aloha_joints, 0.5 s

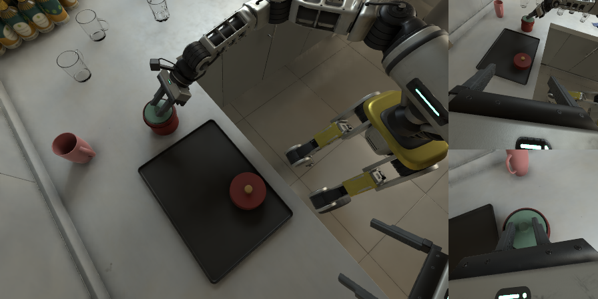R joints 82 50 -87 69 -109 38 21, 690 -348 901, 76 8 -65, 11 -99 0, 36. L joints 45 56 -7 117 -78 84 -19, 422 201 1078, 39 -74 -55, -90 -42 -7, 110. Torso joints 330. Camera 634 76 1505, -13 -33 -94, -92 39 -1
[0.793, 0.969, -0.116, 2.047, -1.355, 1.471, -0.324, 1.00, 1.440, 0.876, -1.511, 1.203, -1.908, 0.671, 0.360, 0.33, 0.330]

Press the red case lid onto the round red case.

[0.792, 0.970, -0.116, 2.048, -1.355, 1.470, -0.325, 1.00, 1.458, 0.886, -1.499, 1.220, -1.864, 0.693, 0.303, 0.38, 0.330]
